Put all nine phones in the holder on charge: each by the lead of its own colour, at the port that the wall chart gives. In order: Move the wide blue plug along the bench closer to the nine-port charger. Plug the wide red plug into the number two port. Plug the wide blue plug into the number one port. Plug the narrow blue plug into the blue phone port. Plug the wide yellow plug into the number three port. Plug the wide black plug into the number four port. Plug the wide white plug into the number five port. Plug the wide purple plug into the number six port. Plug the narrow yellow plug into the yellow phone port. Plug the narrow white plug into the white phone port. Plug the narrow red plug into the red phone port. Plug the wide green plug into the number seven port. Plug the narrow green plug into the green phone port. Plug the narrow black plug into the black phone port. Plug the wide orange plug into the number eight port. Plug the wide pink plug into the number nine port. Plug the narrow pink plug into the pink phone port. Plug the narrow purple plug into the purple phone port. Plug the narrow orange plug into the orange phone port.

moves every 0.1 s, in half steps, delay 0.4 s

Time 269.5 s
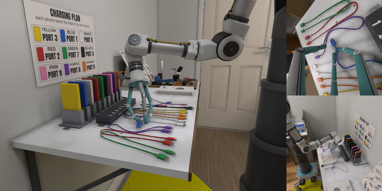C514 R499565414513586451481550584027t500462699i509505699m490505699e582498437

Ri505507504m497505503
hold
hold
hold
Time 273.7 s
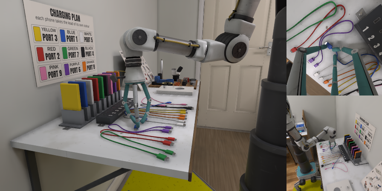C514 R494565411505600493496507600032t500459701i505495696m484512701e581499428

Rt500505501
hold
R502500501
hold
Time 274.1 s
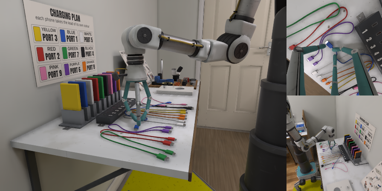C514 R494561411501600499488502599030t500463698i505495696m485512701e583500429

hold
Rt500498500i504506502m502495498
Ri507511503
Ri507511503
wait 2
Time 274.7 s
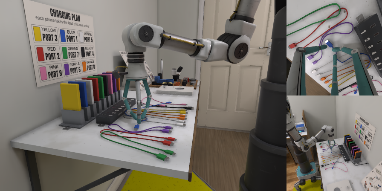C514 R494560411501600499487501599028t500464699i506496697m485511701e583500429

Ri501501500
hold
hold
hold
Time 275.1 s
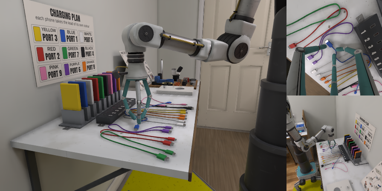C514 R494560411501600499487501599032t500463699i513507699m486508699e583500429

R501502498497512500500
R501504496494526501500
R499506492493536502500e499502474
R499506492493538502500
R501504496496526502500
hold
R502502501500504500500
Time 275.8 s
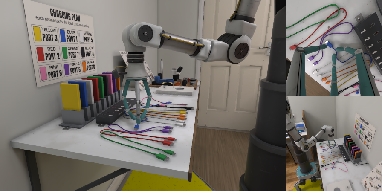C514 R494561411501600497496503600033t500463699i513507699m486508699e584500426

hold
hold
Rt500504500
hold
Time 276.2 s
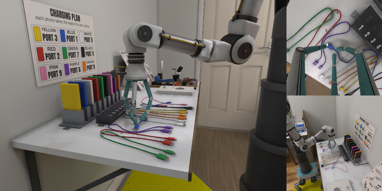C514 R493561409499600495510505599033t500463699i513507699m486508699e585500424

hold
hold
hold
hold
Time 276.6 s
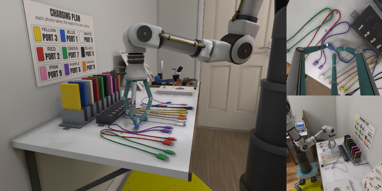C514 R493561409499600495510505599030t500466699i513507699m486508699e585500424

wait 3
R502510497500504500500
R503518492500506500500
R503522492499506502500
R504520495499504502500
R503516500
R503514500
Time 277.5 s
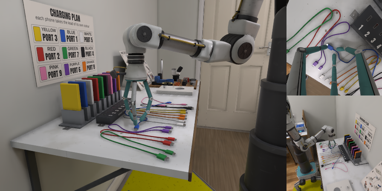C514 R493563409500600495513505599030t500466699i513507699m486508699e585500423

R502510501
R503508500
hold
R502506501
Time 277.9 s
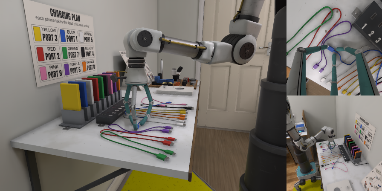C514 R493565408499600494514506599030t500466699i513507699m486508699e585501423

Rt500501501m501500501
Ri501501501
hold
Ri492496500m511495500
Ri488493500m511494501
Rt500500499i491495500m507497501
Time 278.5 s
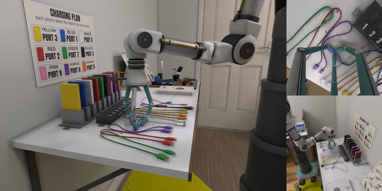C514 R493566408499600494514506599030t500467700i513508700m486508700e585501423

Rt500499499i502500503m496502504
Ri508502504m491503504
Rt500500499i511503504m488504504
Rt500501500i512503504m486504504
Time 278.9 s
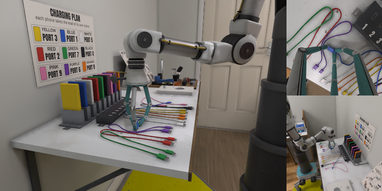C514 R493565408499600494514506599017t500466700i504503700m495503700e585501423

hold
hold
hold
hold
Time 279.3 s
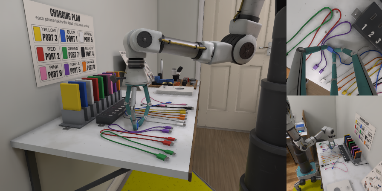C514 R493565408499600495514506599020t500466699i507503702m492504702e585501422

hold
hold
hold
hold
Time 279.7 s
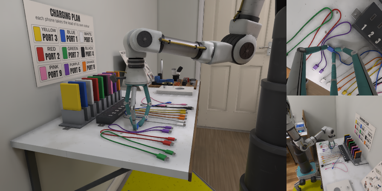C514 R493565408499600495514505599022t500467699i509503702m490504702e585501422

hold
R506510505484500501500
R507510510468500503500
R506510515454500505500
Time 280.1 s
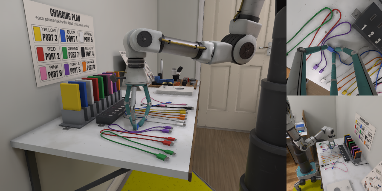C514 R493565408499600495514505599023t500467699i509503703m489504702e585501422

R508510516451500506500
R508512513450500507500e513500530
R506512512450500507500
R507512510450500507500
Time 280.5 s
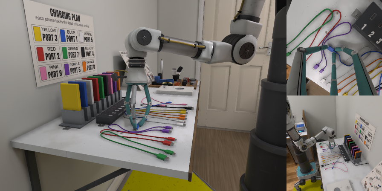C514 R493565408497598481514519597024t500467699i510503703m489504703e587501425

R507512510448500506500
R507512510451500506500
R506512509452500507500
R504510505466500505500m500502501
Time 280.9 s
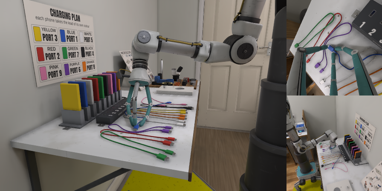C514 R493564409493588453512547587027t500467699i512503704m486503703e590501429

R503506502i502503501m504500501
R503504500m507498501
Ri501503501m507498500
Ri503503501m505497500
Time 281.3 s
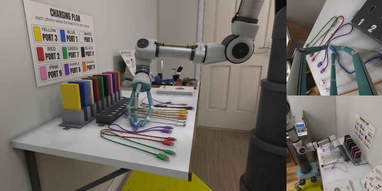C514 R493565409490572432510569572029t500467699i514503704m485503704e589500433

hold
hold
hold
R503494500512500497500
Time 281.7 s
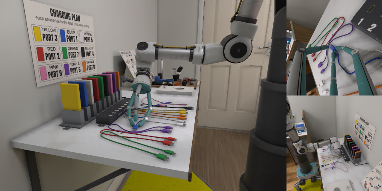C514 R493565409490571430510571570024t500467699i514503704m492501704e589500433

R504486498526502495500
R502480497538504493500
R502480494543506492500i500501500
R500484490543506492500
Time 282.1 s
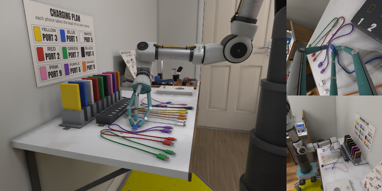C514 R494564409491573432511568572024t500467699i516504704m493499705e589500433

R500488487543506492500
R501492486542504491500
R498494486543504492500
R498496486543506492500
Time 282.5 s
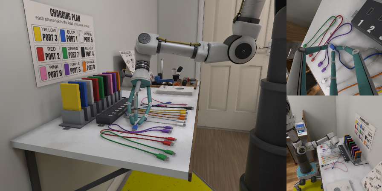C514 R494562409492588453516548586025t500467699i517506705m493499705e591501430

R498496483542506494500
R499496484540506493500
R498496486540504493500
R500498490529504494500
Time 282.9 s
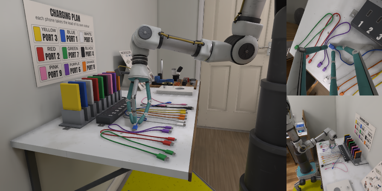C514 R493562408496597477521524595025t500467699i517506705m493499705e589501426

hold
hold
hold
hold
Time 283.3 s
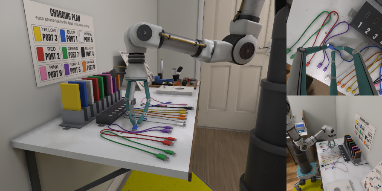C514 R493561407500600498524502597025t500467699i517506705m493499705e584501421

Rt500497500i497502496m493509498
hold
Ri497501496m493507498
Ri498500498m500500496
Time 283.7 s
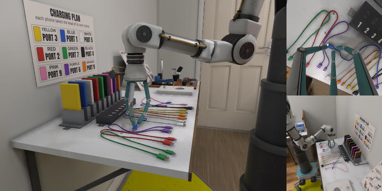C514 R493561407500600498524502597025t500467699i516506705m493500705e584501420

Rm502499497
hold
hold
hold
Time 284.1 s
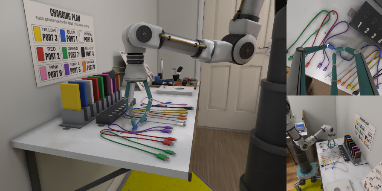C514 R493561407500600498524502597029t500464699i512507700m488507700e584501420

hold
R497510500500490500500
R493516500500484500500
R493520500500484500500
R497518500
R502516501e494498508
R503514500
R503512500
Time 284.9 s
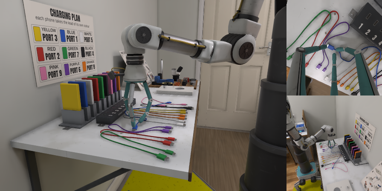C514 R492562407500600498518502598029t500464699i511507699m488507699e583500422

R501508498
R501506498499500502500
Rt500501501
hold
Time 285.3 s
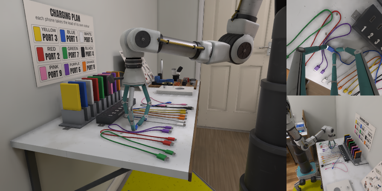C514 R492565407500600498516502599029t500464699i511507699m488507699e583500423

Rt500501501
hold
Ri496497500m504498500
Rt500500499
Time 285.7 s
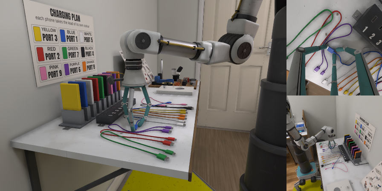C514 R492566406499600498516502599028t500465700i511507699m489507699e583500423

Ri497498500m503498500
Rt500500498m502498500
Ri498499500m503498500
Rt500501500m504497500
Rt500501502
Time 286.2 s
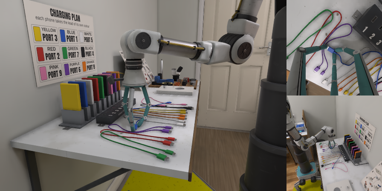C514 R492566406499600498516502599024t500464699i508505700m491505700e583500423

Rm503498499
Rt500501502i499500499
Ri499501499m502499498
Rm501500498
Rt500502499m500500498
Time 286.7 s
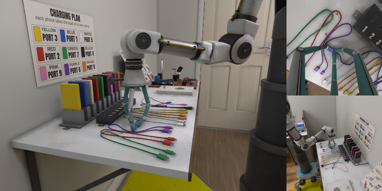C514 R492566407499600498516502599022t500464700i507504700m493504700e583500423

Rt500502498m499500499
hold
hold
R503500500506500499500t500499500i501499500m500499502
